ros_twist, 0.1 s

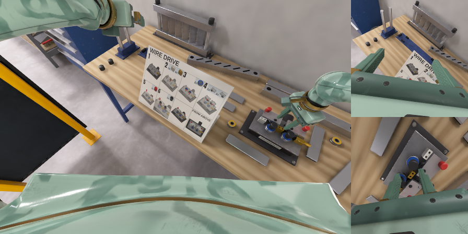R 385 -427 156, 1 0 -100, 98 22 1, 41. L 565 180 429, 82 0 -57, 0 -100 0, 109. Base. Camera 102 3 660, 50 2 -87, 3 -100 0

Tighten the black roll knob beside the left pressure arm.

right_twist: {linear: {x: -0.124, y: -0.059, z: 0.094}, angular: {x: 0.00, y: -0.02, z: 0.57}}
right_gripper: {position: 0.080}
left_twist: {linear: {x: 0.000, y: 0.000, z: 0.000}, angular: {x: 0.00, y: 0.00, z: 0.00}}
left_gripper: {position: 0.110}
cmd_vel: {linear: {x: 0.000, y: 0.000}, angular: {z: 0.00}}
